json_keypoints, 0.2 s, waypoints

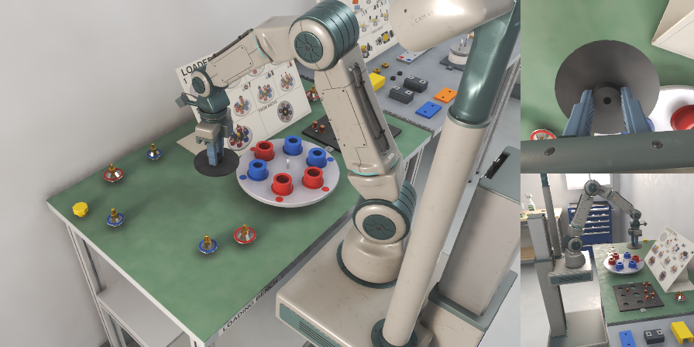R 514 42 116, 0 0 -100, 34 -94 0, 29. Base. Camera -211 710 885, 50 -58 -64, -76 -65 0
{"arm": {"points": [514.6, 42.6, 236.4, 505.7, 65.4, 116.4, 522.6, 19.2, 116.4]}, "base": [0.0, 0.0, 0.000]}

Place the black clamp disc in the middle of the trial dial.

{"arm": {"points": [425.6, -39.9, 253.9, 417.6, -22.2, 133.8, 431.1, -59.0, 133.9]}}
